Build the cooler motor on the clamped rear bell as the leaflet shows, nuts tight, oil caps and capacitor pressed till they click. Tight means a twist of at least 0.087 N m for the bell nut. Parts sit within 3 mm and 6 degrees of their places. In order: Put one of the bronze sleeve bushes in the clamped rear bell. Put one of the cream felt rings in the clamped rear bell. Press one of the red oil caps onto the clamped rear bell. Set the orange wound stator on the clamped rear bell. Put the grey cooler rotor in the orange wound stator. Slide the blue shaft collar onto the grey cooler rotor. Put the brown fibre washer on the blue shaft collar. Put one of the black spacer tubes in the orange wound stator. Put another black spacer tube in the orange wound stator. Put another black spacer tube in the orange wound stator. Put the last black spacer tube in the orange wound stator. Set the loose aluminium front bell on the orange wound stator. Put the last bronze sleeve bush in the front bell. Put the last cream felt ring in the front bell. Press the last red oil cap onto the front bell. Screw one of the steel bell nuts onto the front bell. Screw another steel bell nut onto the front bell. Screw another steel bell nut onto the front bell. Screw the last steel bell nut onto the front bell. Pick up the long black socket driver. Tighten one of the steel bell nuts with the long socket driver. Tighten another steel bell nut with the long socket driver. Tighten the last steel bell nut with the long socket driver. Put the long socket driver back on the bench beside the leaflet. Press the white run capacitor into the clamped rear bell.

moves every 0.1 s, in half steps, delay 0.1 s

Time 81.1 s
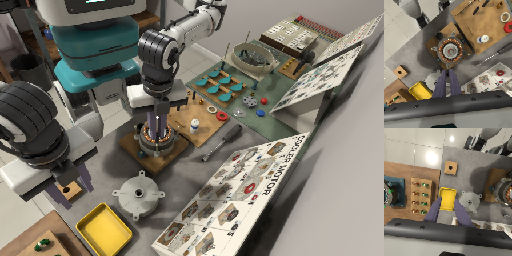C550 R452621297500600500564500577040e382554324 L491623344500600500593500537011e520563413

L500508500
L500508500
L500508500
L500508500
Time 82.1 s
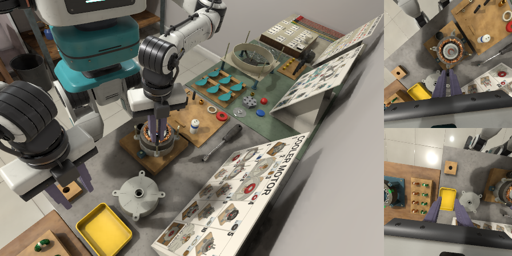C550 R452621297500600500564500577040e382554324 L491626344500600500593500537011e520565413

L500524500
L500538500
L500546500
L500546500
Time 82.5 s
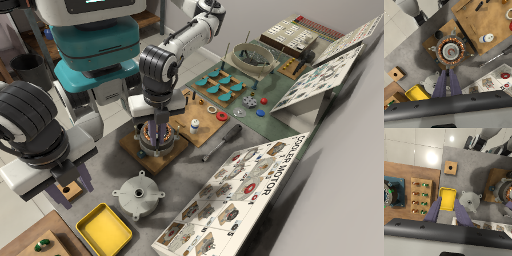C550 R452621297500600500564500577040e382554324 L491632344500600500593500537011e520567413

L500538500
L500524500
L500510500
L500504500501500499515
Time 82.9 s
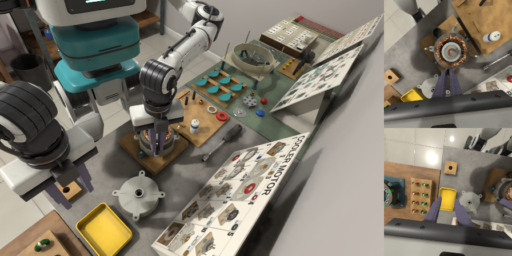C550 R452621297500600500564500577040e382554324 L491639344500600500593500537011e520572413

L500502500501500499509
L500500500500500500500
hold
hold
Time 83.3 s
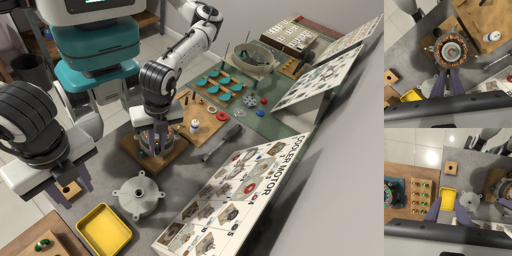C550 R452621297500600500564500577040e382554324 L491639344501600500593499537019e520572413

hold
L500494500
L500484500
L500468500e503480500
L500454500e503472500
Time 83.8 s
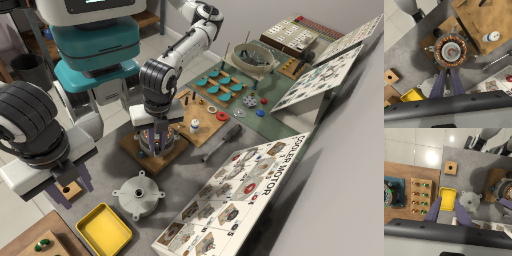C550 R452621297500600500564500577040e382554324 L491638344501600500593499537020e520571413

L501442507500500500504e508466503
L505430523
L509434533
L510454534
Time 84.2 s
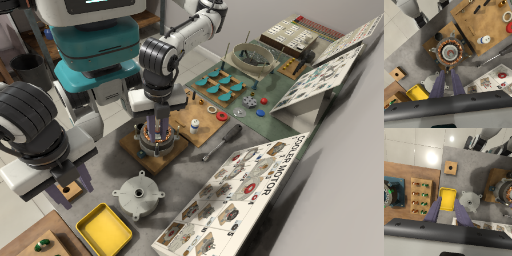C550 R452622297500600500564500577040e382554324 L491625346501600500593499537020e522564414

L510478540
L511492547
L517502566
L522510586
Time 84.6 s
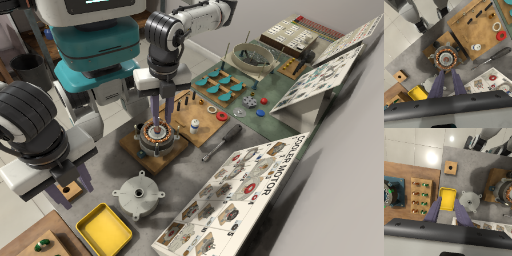C550 R452621297500600500564500577040e382554324 L493619353501600500593499537024e530562420

L524526597e559514570
L523544596
L522558592
L522564589
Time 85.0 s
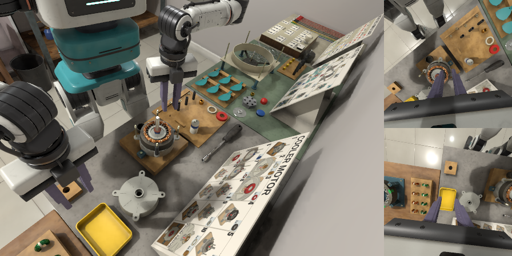C550 R452622297500600500564500577040e382555324 L498624375501600499593499537024e542566435

L522566589
L522564586
L521560582
L518554573
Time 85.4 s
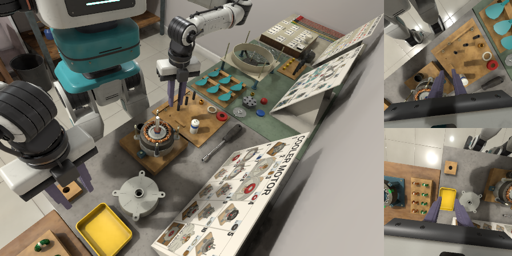C550 R452621297500600500564500577040e382555324 L502636392501600499593500537024e550573453

L513544559
L510530540
L508518523
hold
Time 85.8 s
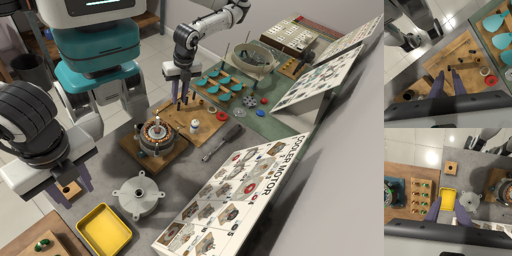C550 R452621297500600500564500577040e382555324 L506647406500600500593500537024e552577466

hold
L500500500
hold
L500506500
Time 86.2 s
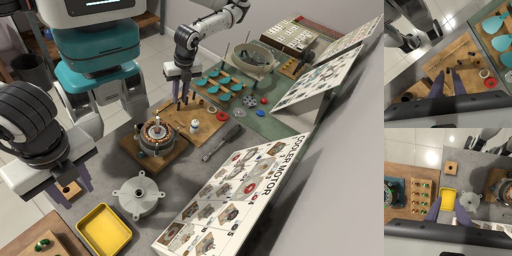C550 R452621297500600500564500577040e382555324 L507649408501600500593499537024e552578467

L500514500
L500520500
L500520500
L500514500
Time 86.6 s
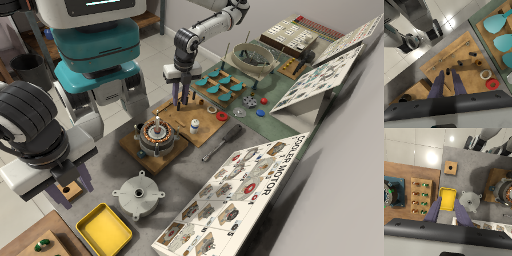C550 R452621297500600500564500577040e382555324 L507652408500600500593499537024e552579468

L500508500
hold
hold
L500500500499500501483
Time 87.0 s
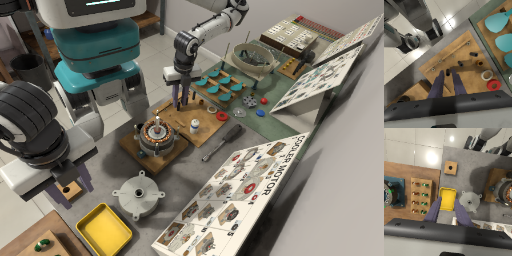C550 R452621297500600500564500577040e382555324 L507654408501600500593499537024e552580468

hold
hold
hold
hold
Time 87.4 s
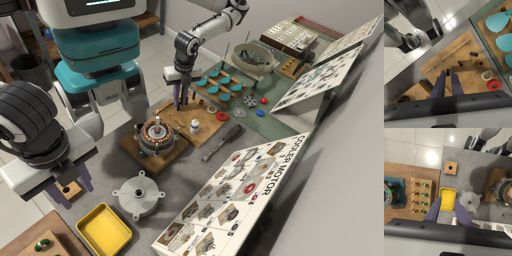C550 R452621297500600500564500577040e382555324 L507654408500600500593500537011e552580468

hold
L500498500
L500488500
L500476500
L500464500
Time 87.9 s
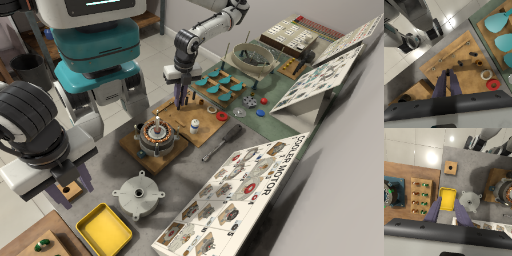C550 R452621297500600500564500577040e382555324 L507652408500600499593500537011e552580468

L499450496
L488436481
L476428462
L464430440
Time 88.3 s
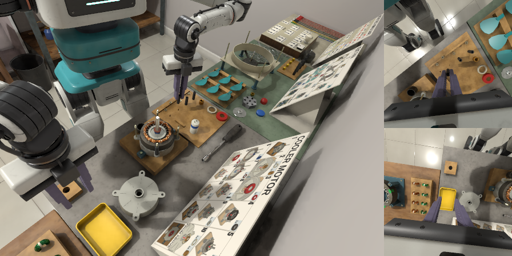C550 R452621297500600500564500577040e382555324 L506642406500600499593500537011e552575466

L455434427e477466404
L451438423e467464402
L454442423500500500500e463466409
L458452430
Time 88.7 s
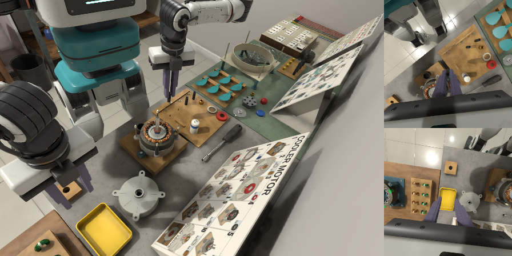C550 R452621297500600500564500577040e382554324 L495625390500600500593500537011e547568446

L464466440
L475492458
L484518477
L495522488
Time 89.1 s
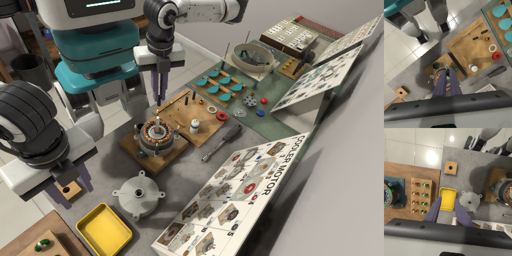C550 R452621297500600500564500577040e382556324 L488620378500600501593500537011e540564432

L500512497
hold
hold
hold
